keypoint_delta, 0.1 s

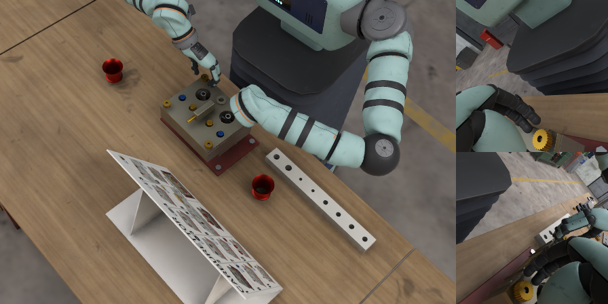R 14 1221 938, -1 100 0, 82 0 -58, 36, tips 13 15 104, 18 63 105, 3 63 105. L 119 1221 824, -1 100 -1, 5 0 -100, 35, tips 13 -15 104, 18 -63 105, 4 -63 105. Base. Camera 2143, 5 86 50, 100 -6 0

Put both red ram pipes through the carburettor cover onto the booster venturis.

R501493501493501505508501495t500493500i500507500m500507500 L499495500501501491500501510t500507500i499493500m500493500 B500500500
